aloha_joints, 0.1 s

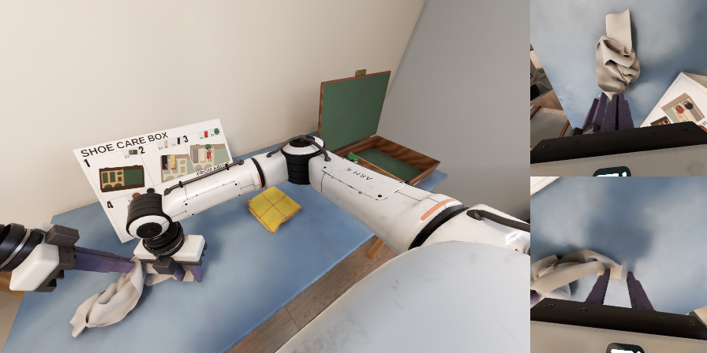R joints 81 9 -96 91 80 -83 118, 410 22 14, 1 0 -100, -57 -82 0, 39. L joints 100 49 -111 100 -64 56 -32, 470 133 95, 0 -47 -88, 95 27 -15, 3. Torso joints 360. Base. Head -32 40. Camera 141 -45 519, 65 -41 -64, -53 -85 0
[1.743, 0.849, -1.932, 1.739, -1.114, 0.981, -0.553, 0.02, 1.407, 0.160, -1.674, 1.594, 1.401, -1.447, 2.057, 0.31, 0.360, 0.000, 0.000, 0.000, -0.559, 0.697]

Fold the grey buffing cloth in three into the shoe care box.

[1.743, 0.848, -1.931, 1.736, -1.111, 0.984, -0.555, 0.00, 1.406, 0.162, -1.682, 1.593, 1.400, -1.440, 2.055, 0.20, 0.360, 0.000, 0.000, 0.000, -0.556, 0.697]
